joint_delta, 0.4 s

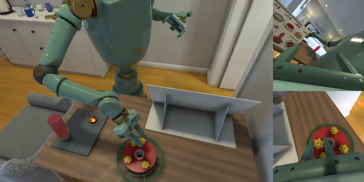R joints 19 55 -36 99 55 -48 -151, 507 -339 105, 63 18 -76, 29 -96 1, 29. L joints -42 22 30 132 -78 93 -80, 206 221 306, 30 -95 8, -80 -20 57, 110. Torso joints 428. Base. Camera 767 -572 715, -55 47 -69, 69 72 -6

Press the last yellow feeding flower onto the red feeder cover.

R532466473441516524440492 B500500500
